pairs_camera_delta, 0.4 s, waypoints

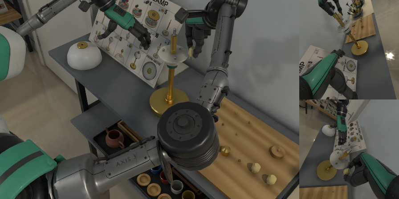R 123 -141 878, 0 71 70, -31 -67 67, 8, tips 15 30 124, 15 62 126, 6 45 62, -10 42 56, -22 42 51. L -91 -186 1061, -4 72 70, -96 -23 18, 96, tips 15 36 106, 21 -130 107, 4 -130 108, -12 -130 105, -30 -123 86. Base. Camera 770, 1 -71 -71

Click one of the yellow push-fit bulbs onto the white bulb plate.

R: position x=-32 y=-45 z=+20 rotation rx=-0.1 ry=-1.2 rz=-1.7 grip=-8 thumb thumb_x=+1 thumb_y=+14 thumb_z=-5 index index_x=+2 index_y=-14 index_z=-5 middle middle_x=+0 middle_y=-1 middle_z=+1 ring ring_x=+0 ring_y=+0 ring_z=+0 little little_x=+0 little_y=+0 little_z=+0 | L: position x=+0 y=+0 z=+0 thumb thumb_x=+0 thumb_y=+0 thumb_z=+0 index index_x=+0 index_y=-1 index_z=+0 middle middle_x=+0 middle_y=+0 middle_z=-1 ring ring_x=+0 ring_y=-1 ring_z=+0 little little_x=-1 little_y=-2 little_z=-3 | base forward=+0 left=+0 turn_left=+0.0
